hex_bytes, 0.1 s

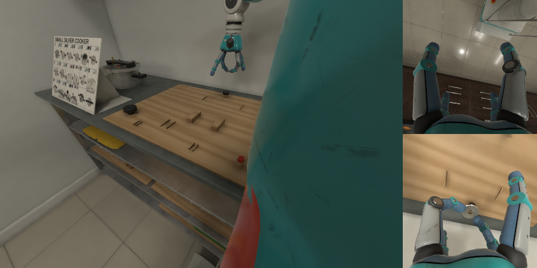R 116 141 610, 0 100 0, -50 0 86, 23, tips 0 -19 111, 83 0 118, 0 17 111, -83 0 119. L -344 142 -231, 0 100 0, 87 0 50, 126, tips 0 73 123, 73 0 123, 0 -73 123, -73 0 123. Base. Head -60 38. Camera 292, 0 62 79, 100 0 0

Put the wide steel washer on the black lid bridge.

82A7F57E7800800800F01800800800800800800800800800800800800800800800800800800000800800800800800800800800800800800800800800800800800
